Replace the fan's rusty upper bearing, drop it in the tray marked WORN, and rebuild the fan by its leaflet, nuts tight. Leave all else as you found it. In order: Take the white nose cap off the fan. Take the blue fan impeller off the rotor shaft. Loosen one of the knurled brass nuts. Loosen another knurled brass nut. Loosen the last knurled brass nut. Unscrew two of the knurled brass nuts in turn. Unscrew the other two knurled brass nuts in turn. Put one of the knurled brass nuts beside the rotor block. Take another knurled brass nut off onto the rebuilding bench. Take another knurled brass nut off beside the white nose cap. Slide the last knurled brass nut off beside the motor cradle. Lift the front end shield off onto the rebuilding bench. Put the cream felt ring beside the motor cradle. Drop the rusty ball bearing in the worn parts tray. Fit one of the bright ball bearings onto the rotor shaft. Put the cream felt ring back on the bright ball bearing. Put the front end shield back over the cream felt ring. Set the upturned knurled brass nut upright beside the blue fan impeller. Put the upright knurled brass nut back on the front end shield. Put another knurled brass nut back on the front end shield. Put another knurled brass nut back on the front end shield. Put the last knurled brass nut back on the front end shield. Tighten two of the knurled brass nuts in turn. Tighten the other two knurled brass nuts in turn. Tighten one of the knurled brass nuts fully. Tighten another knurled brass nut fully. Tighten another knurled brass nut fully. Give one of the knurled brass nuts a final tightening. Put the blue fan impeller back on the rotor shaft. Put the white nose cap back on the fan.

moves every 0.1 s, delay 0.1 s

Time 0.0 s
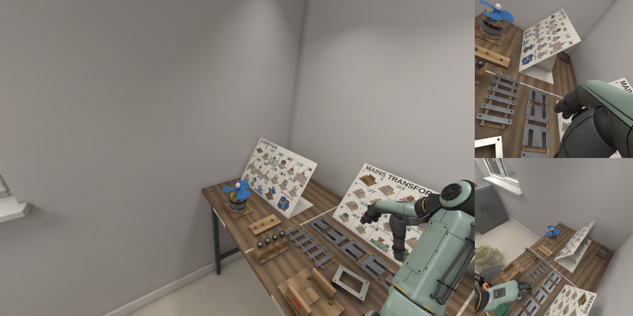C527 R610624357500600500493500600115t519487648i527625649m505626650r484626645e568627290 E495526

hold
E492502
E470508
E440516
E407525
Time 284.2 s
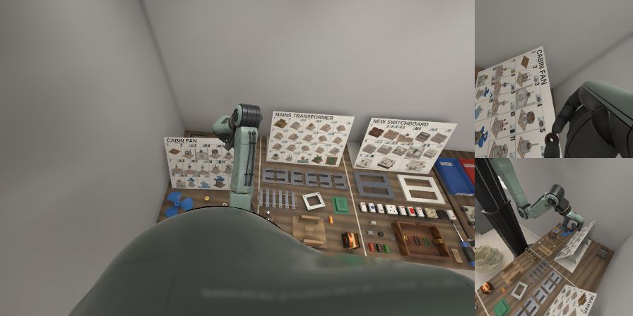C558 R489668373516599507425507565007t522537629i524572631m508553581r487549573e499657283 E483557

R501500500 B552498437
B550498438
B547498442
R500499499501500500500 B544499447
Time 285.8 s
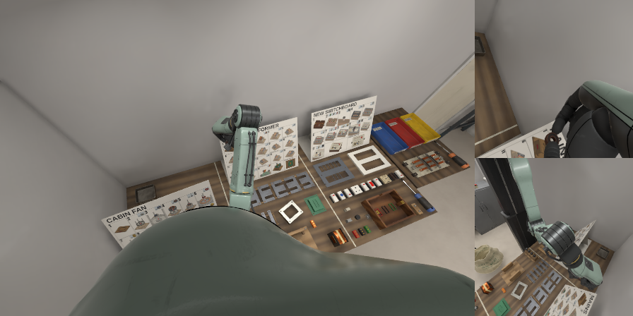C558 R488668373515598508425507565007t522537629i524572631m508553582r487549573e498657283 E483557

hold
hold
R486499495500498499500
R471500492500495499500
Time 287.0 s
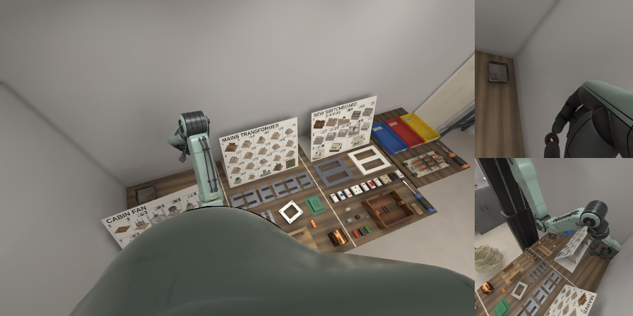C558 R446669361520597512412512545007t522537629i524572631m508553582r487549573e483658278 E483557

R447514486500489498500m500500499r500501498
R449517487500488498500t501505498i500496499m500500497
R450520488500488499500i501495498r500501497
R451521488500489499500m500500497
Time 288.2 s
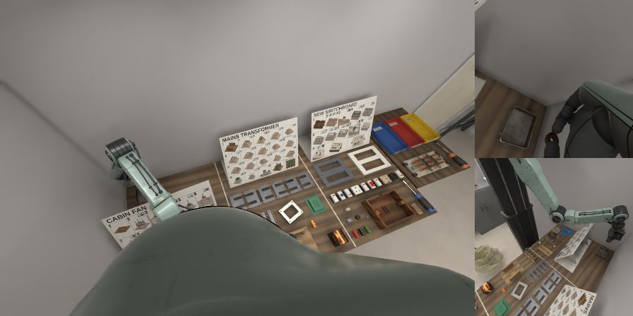C558 R384700348524595522403525497007t523537629i524572631m508554576r487551567e458651279 E483557

R490538504500494500500
R494539505500494500500
R496540506501495500500
R498539506501495500500
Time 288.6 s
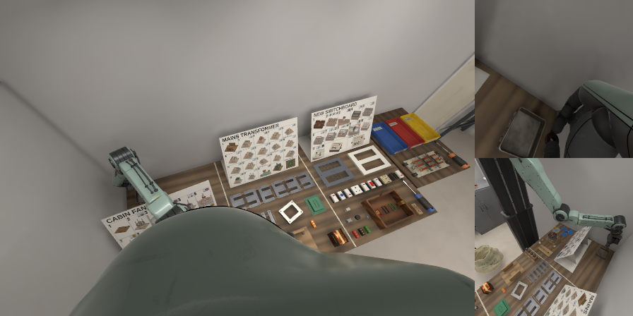C558 R379717349524594523404527488007t523537629i524572631m508554576r487551567e453648283 E483557

R498534506500495501500
R498527505500497501500
R500515503
hold
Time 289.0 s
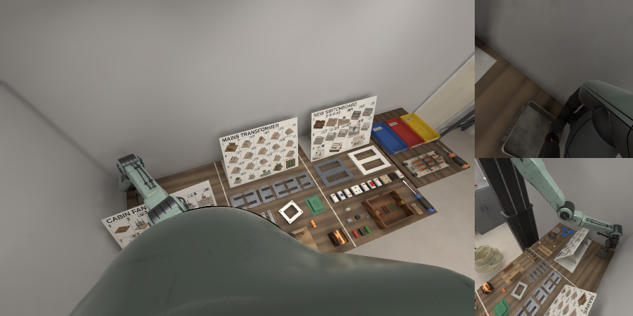C558 R377732351523594525406528482007t523537629i524572631m508554576r487551567e449642288 E483557

R501500501
Rt500503499i501496498m500499501r500500501
R501500501500499500500m500499503r500499503
Rm500499504r500499504
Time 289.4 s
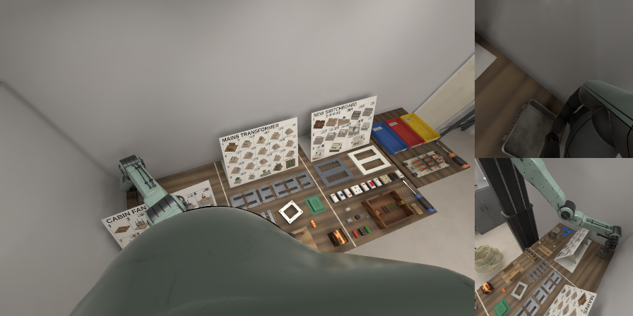C558 R377733351522594525405527482007t523537629i524572631m508554576r487551568e448642289 E483557

R500500500m500500504
R500502500
R501512500m500500502r500499502
R502521500
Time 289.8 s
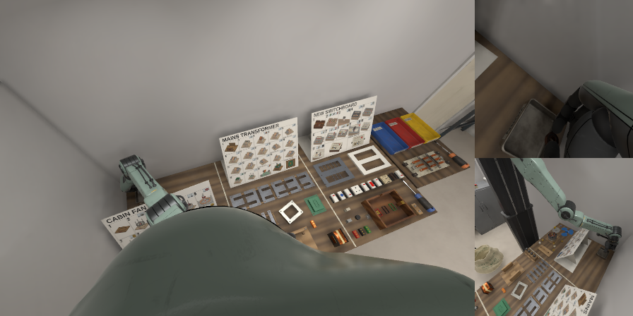C558 R377733351522594525406528481006t523537629i524572631m508553581r487550571e448642289 E483557

R501523500
R501520500t500503499i500497499
R501511500t500501500i500499500
Rt500499500i500501500r500500499
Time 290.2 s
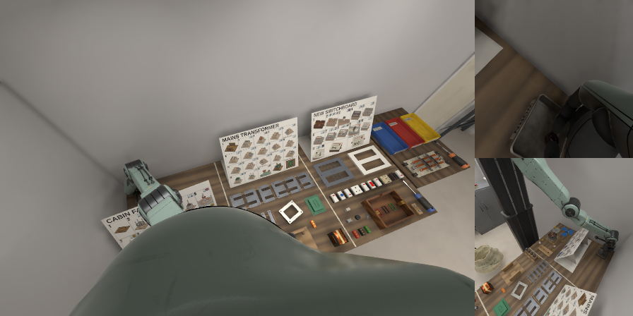C558 R378743351523594525406528481006t523537629i524572631m508553582r487549573e444635294 E483557

hold
Rt500498500i500502500
Rt500497500i499505500m500500503r500500503
Rt500496500i499506500m500500505r500499505
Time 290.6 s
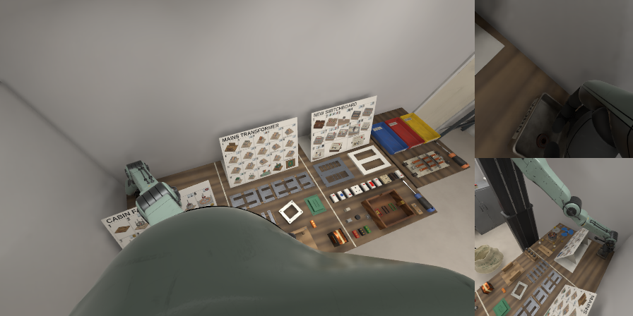C558 R378743351522594525406527481008t523536629i524573631m508553582r487549572e443635295 E483557

Rt500498500i499505499m500500506r500499506
R500500500
Rt500501500m500500503r500500503
hold
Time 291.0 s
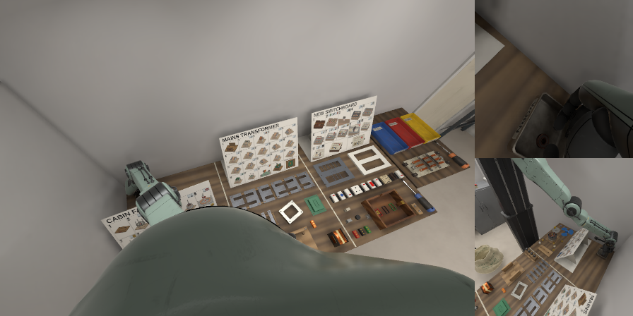C558 R378743351522594525406528481014t523533629i523579631m508553588r487548578e443635294 E483557

hold
R499492500t500499500i500501500
R500484500
R501481499
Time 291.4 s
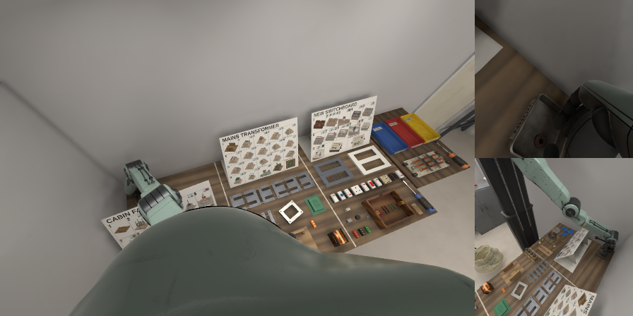C558 R378741351522594525406527481014t522534629i523579630m508553589r487549580e445636293 E483557

R501478499500501500500t500499500i500501500
R502473499500503500500
R503470499500503500500
R504467498500504501500
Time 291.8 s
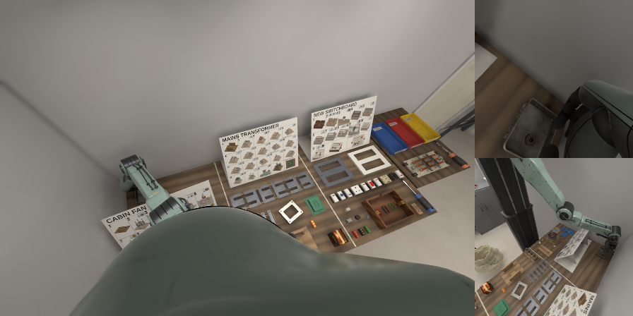C558 R379730351522594525405527484015t522533629i523580630m508553589r487549580e450644287 E483557

R505461498499506501500
R506457497499508501500
R509454498499509502500
R513450498499510502500
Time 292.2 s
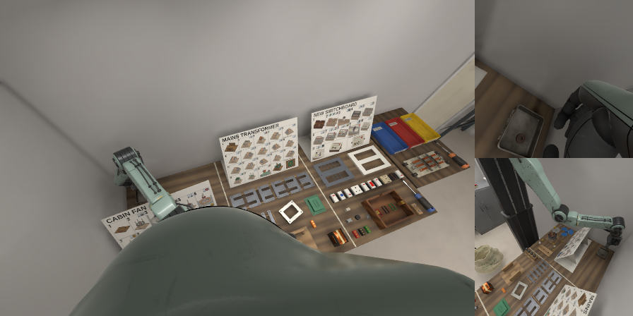C558 R381712350522595523403524493015t522532629i523581630m508553589r487549580e456649282 E483557

R519448501499514502500
R527450505498520504500
R536455508498525506500
R543460512498529507500
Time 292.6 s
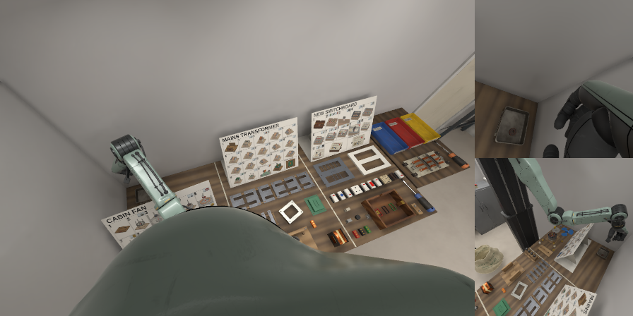C558 R390690350520597516403517516015t522532629i523581630m508553589r487549580e462653279 E483557

R549465515497531507500
R552471516497531507500
R555476517498531507500
R558480517498531507500
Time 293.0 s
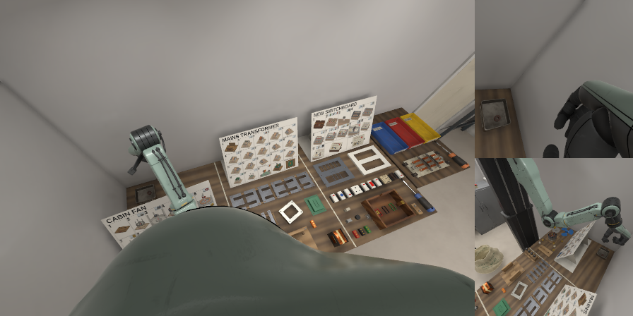C558 R412676356512599506419507558015t522532629i523581630m508553589r487549580e471657276 E483557

R560485517498531507500
R562490517498531507500
R562493517498530507500
R561497516498529506500
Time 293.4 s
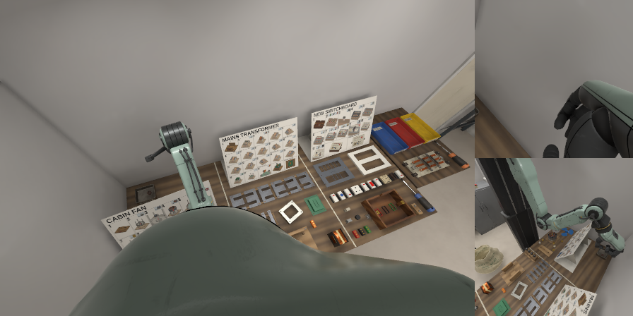C558 R437670362501600500453501588015t522532629i523581630m508553589r487549580e481660273 E483557

R556499515499526505500
R544500511499520504500
R529500507499514503500
R514500504
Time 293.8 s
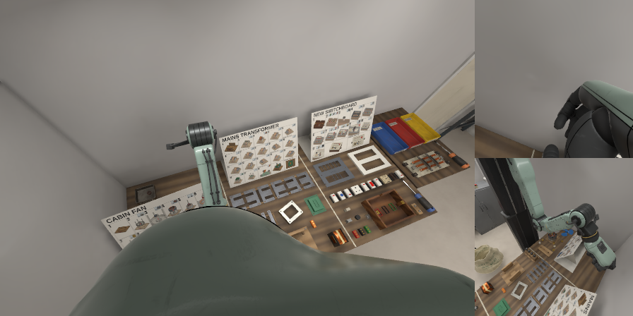C558 R458669368491600499485500599015t522532629i523581630m508553589r487549580e487661270 E483557

R504500502500502499500
hold
hold
B499500501
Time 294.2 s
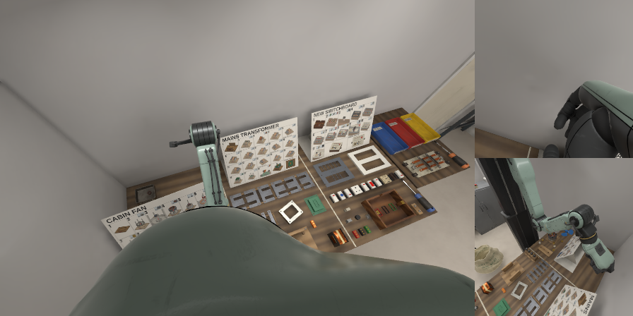C558 R460669368491600499489500599015t522532629i523581630m508553589r487549580e488661270 E483557

B495500506
B489500514
B482500523
R499499497 B475499531
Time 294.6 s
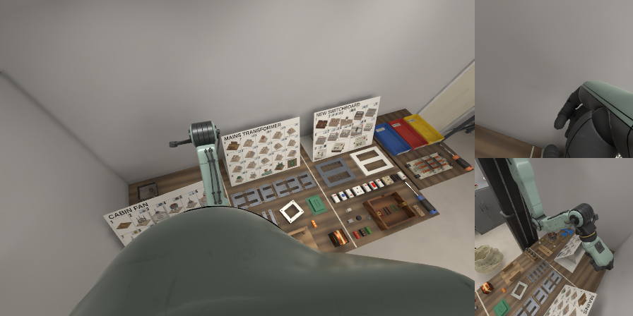C558 R460669368491600499489501599015t522532629i523581630m508553589r487549580e488661271 E483557

B468499538
B463499543
B458498550
R500499499 B454497556
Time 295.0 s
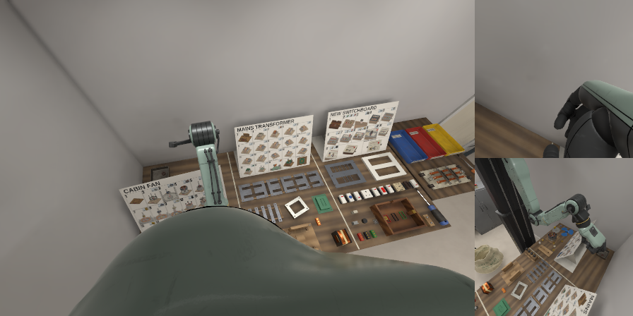C558 R460669368492600499489500599015t522532629i523581630m508553589r487549580e488661273 E483557

B450497558
B448497560
B445497564
B444496565
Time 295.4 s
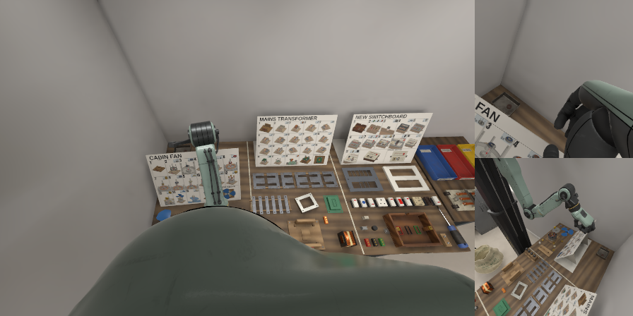C558 R460669368492600499489500599015t522532629i523581630m508553589r487549580e489661274 E483557

B444496566
B444496564
B446497562
B448497560
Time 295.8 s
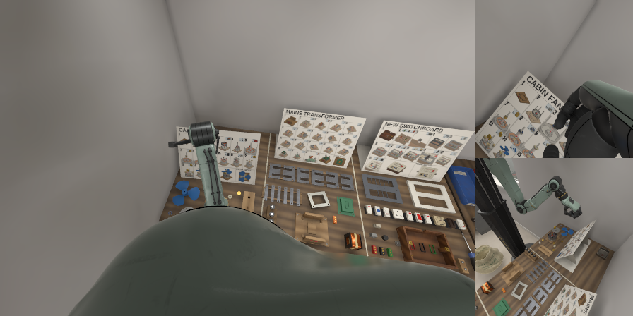C558 R460669368492600499489500599015t522532629i523581630m508553589r487549580e488661274 E483557

B451497557
B454497553
B458498547
B464498541
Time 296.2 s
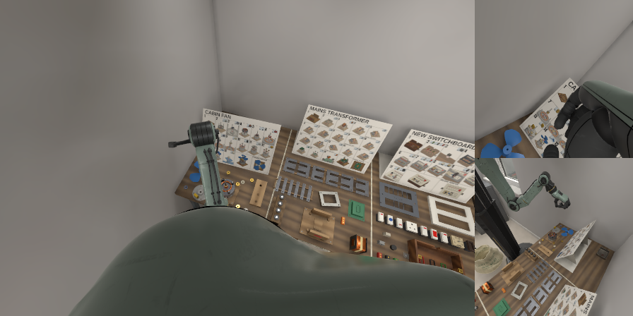C558 R460669368492600499489500599015t522532629i523581630m508553589r487549580e488661273 E483557

B470499535
R501501502 B476499528
B482499521
B489499513
